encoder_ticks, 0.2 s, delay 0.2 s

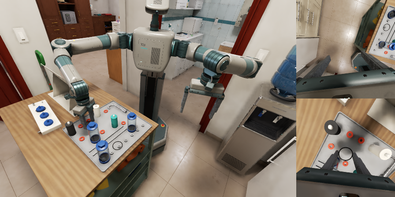R joints 90 40 -108 95 -92 72 -34, 632 -248 70, 0 0 -100, -100 3 0, 59. L joints 95 55 -80 103 -84 103 -131, 587 346 297, 0 0 -100, 0 -100 0, 128. Torso joints 752. Base. Camera 1125 201 727, -79 -15 -60, -24 97 8
3072,2505,817,3128,1005,2865,1667,59,3129,2670,1142,3215,1093,3224,557,128,752,0,0,2048

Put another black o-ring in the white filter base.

3113,2595,843,3140,1050,2900,1577,51,3115,2672,1143,3221,1083,3216,558,128,763,0,0,2048
